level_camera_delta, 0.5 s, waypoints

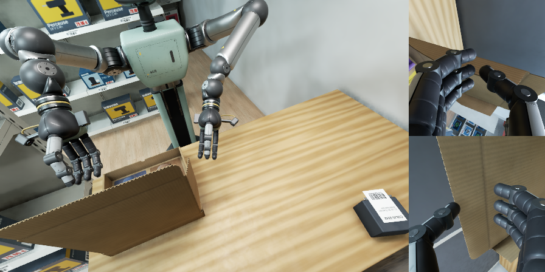R -314 318 197, 29 62 -73, -18 78 60, 44, tips 0 -32 145, 23 30 147, 0 30 146, -23 30 146. L -47 468 342, -13 39 -91, 7 -91 -40, 4, tips 0 12 145, 23 -10 147, 0 -10 147, -23 -10 147. Base. Camera 805, -9 74 66, 99 12 0

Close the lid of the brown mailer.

R504493496499498504501t500500500i500500500m500500500 L504496490502509486496t500491498i500507499m500507499r500507498 B500500500
